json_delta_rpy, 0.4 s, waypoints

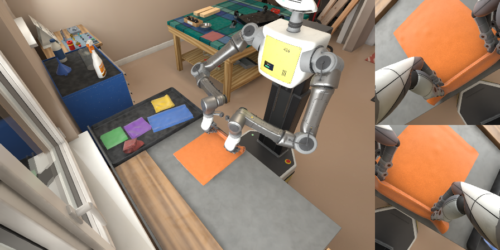R 501 -84 40, -61 -1 -79, 79 1 -61, 1, tips 16 37 137, 25 54 135, 6 55 136, -11 51 131. L 493 91 40, -61 -1 -80, -80 -1 61, 2, tips 16 -36 136, 25 -54 136, 6 -54 135, -11 -52 132. Base. Camera 1135 614 1061, -37 -59 -72, -81 59 -7

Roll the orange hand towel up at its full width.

{"right": {"position": {"x": 1.6, "y": -0.6, "z": -0.3}, "rotation": {"roll": -0.2, "pitch": 0.2, "yaw": -0.2}, "grip": 0.00, "thumb": {"thumb_x": 3.0, "thumb_y": 22.0, "thumb_z": -7.0}, "index": {"index_x": -2.2, "index_y": -8.0, "index_z": -2.6}, "middle": {"middle_x": 0.1, "middle_y": -5.2, "middle_z": -1.9}, "ring": {"ring_x": 0.0, "ring_y": 0.6, "ring_z": 0.2}}, "left": {"position": {"x": 1.4, "y": 0.2, "z": -1.1}, "rotation": {"roll": 0.0, "pitch": 0.3, "yaw": 0.1}, "grip": 0.00, "thumb": {"thumb_x": 3.0, "thumb_y": -20.5, "thumb_z": -6.4}, "index": {"index_x": -1.7, "index_y": 6.9, "index_z": -2.4}, "middle": {"middle_x": -0.3, "middle_y": 4.4, "middle_z": -1.9}, "ring": {"ring_x": 0.0, "ring_y": 0.1, "ring_z": -0.1}}, "base": {"forward": -0.2, "left": 0.1, "turn_left": 0.0}}
